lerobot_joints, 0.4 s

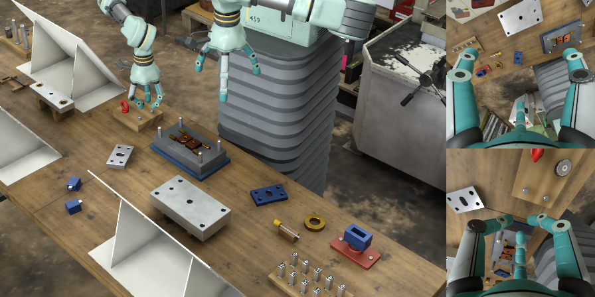R joints 74 65 -97 133 -139 94 63, 337 -286 117, 0 1 -100, -94 35 0, 28, tips 0 -23 146, 19 11 145, -19 11 145. L joints 115 27 -91 94 -109 123 -64, 478 109 430, 0 0 -100, 0 -100 0, 142, tips 0 82 147, 71 -41 147, -71 -41 147. Torso joints 506. Camera 1532 830 1243, -64 -44 -63, -57 82 1
{"right_j1.pos": 74.1, "right_j2.pos": 64.6, "right_j3.pos": -96.9, "right_j4.pos": 133.2, "right_j5.pos": -138.5, "right_j6.pos": 94.5, "right_j7.pos": 63.1, "right_grip.pos": 20, "right_thumb_x.pos": 0.0, "right_thumb_y.pos": -23.4, "right_thumb_z.pos": 145.7, "right_index_x.pos": 18.8, "right_index_y.pos": 11.0, "right_index_z.pos": 145.2, "right_middle_x.pos": -18.8, "right_middle_y.pos": 10.7, "right_middle_z.pos": 145.3, "left_j1.pos": 115.0, "left_j2.pos": 26.9, "left_j3.pos": -90.5, "left_j4.pos": 94.0, "left_j5.pos": -109.4, "left_j6.pos": 122.7, "left_j7.pos": -63.6, "left_grip.pos": 100, "left_thumb_x.pos": 0.0, "left_thumb_y.pos": 82.0, "left_thumb_z.pos": 146.6, "left_index_x.pos": 71.1, "left_index_y.pos": -41.0, "left_index_z.pos": 146.5, "left_middle_x.pos": -71.1, "left_middle_y.pos": -41.0, "left_middle_z.pos": 146.5, "t1.pos": 505.7}

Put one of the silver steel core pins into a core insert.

{"right_j1.pos": 67.6, "right_j2.pos": 70.4, "right_j3.pos": -95.3, "right_j4.pos": 129.0, "right_j5.pos": -139.3, "right_j6.pos": 88.5, "right_j7.pos": 72.1, "right_grip.pos": 9, "right_thumb_x.pos": 0.0, "right_thumb_y.pos": -18.1, "right_thumb_z.pos": 143.9, "right_index_x.pos": 13.5, "right_index_y.pos": 7.7, "right_index_z.pos": 143.6, "right_middle_x.pos": -13.5, "right_middle_y.pos": 7.4, "right_middle_z.pos": 143.7, "left_j1.pos": 115.0, "left_j2.pos": 26.9, "left_j3.pos": -90.6, "left_j4.pos": 93.9, "left_j5.pos": -109.4, "left_j6.pos": 122.7, "left_j7.pos": -63.7, "left_grip.pos": 100, "left_thumb_x.pos": 0.0, "left_thumb_y.pos": 82.0, "left_thumb_z.pos": 146.6, "left_index_x.pos": 71.1, "left_index_y.pos": -41.0, "left_index_z.pos": 146.5, "left_middle_x.pos": -71.1, "left_middle_y.pos": -41.0, "left_middle_z.pos": 146.5, "t1.pos": 505.7}
